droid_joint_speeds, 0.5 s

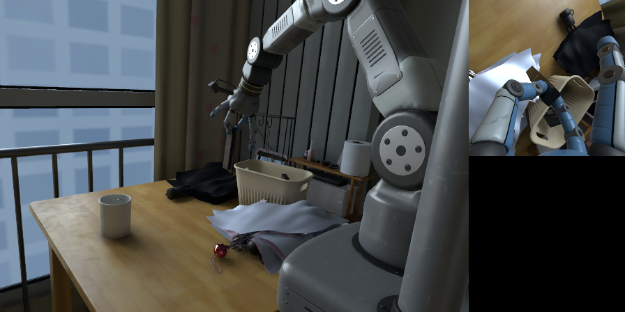R joints 12 28 88 6 35 62, 537 -97 284, 48 -4 -88, 16 -98 13, 7, tips 0 -9 122, 76 0 122, 0 11 122, -75 0 122. Torso joints 230. Camera -141 492 427, 73 -65 -23, -65 -76 7

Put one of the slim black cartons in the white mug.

[-0.45, 0.16, -0.14, -0.12, -0.12, 0.32, 1.00, 0.000, 0.000, 0.000, 0.000, 0.000, 0.000, 0.000, 0.000, 0.000, 0.000, 0.000, 0.000, 0.000]
